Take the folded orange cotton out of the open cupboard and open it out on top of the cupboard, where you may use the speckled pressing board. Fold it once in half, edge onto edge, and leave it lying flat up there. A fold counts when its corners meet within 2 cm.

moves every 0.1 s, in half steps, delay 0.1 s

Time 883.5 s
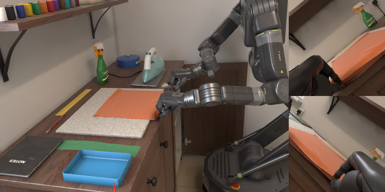C522 R521619553444583493418444490000t514538626i517551625m506545563r490543556l478542550e583591638 L507619495448583522576556467000t509459625i517450625m506455563r490457556l478458551e620606499

hold
hold
hold
hold
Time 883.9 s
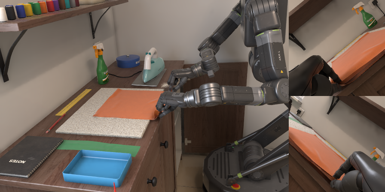C522 R521619553444583493418444490000t514538626i517551625m506545563r490543556l478542550e583591638 L507619495448583522576556467000t509459625i517450625m506455563r490457556l478458551e620606499

hold
hold
hold
hold
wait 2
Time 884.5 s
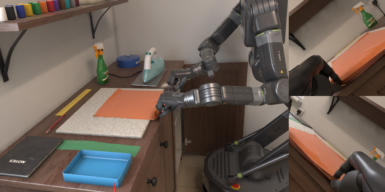C522 R521619553444583493418444490000t514538626i517551625m506545563r490543556l478542550e583591638 L507619495448583522576556467000t509459625i517450625m506455563r490457556l478458551e620606499

hold
hold
hold
hold
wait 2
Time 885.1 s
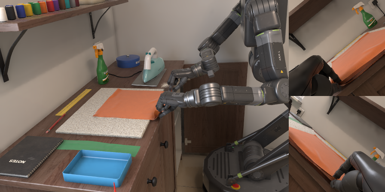C522 R521619553444583493418444490000t514538626i517551625m506545563r490543556l478542550e583591638 L507619495448583522576556467000t509459625i517450625m506455563r490457556l478458551e620606499

R501500502 L501498502i503519492
R503500503t502512495i501491496m500500502r500499502l500499501 L502500501t507491497i501507497m500500502r500501502l500501501
R504500501t501491499i499513501m500499507r500498506l501498505 L504500501t506516501i498481502m500500506r500501504l501502505
R504500501t501473500i498531501m500499507r500498505e512510493 L504500501t506530501i497463502r500502508
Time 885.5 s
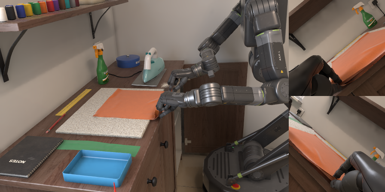C522 R522619553444583493418444490000t514538625i516552626m506545564r490543557l478541551e583591638 L507619495448583522576556467000t509460625i517450625m506455564r490458557l478459551e621606499

R504500501t501471500i498531500r500498507l501498507e517516492 L506500502t506538500i498459500m500502508r500501505l501502507
R507500504t500479499i499522499m500500502r500499505e518516494 L508500502502502501500m500501506
R517496506t500492499m500500505r500499504l500500504e512512501 L518498503t500513498i500489498r500500502
R528492511r500500502 L530498506503502505500r500500502
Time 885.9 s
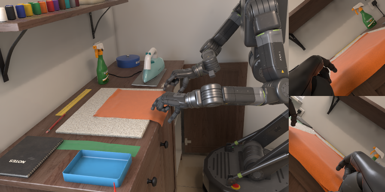C522 R523619553444583493418444490037t515511625i515582626m506544570r490540565l479539559e586594637 L509620495448583523576556467048t515496625i515410626m506457573r490459563l479461559e622606500

R539486525501500498500 L545498512504504507500r500500502
R545484541501502496500 L550498523504506509500r500500502
R539486564502502492500 L545500543504506507500
R525488585501504488500e507506570 L533504564504506507500
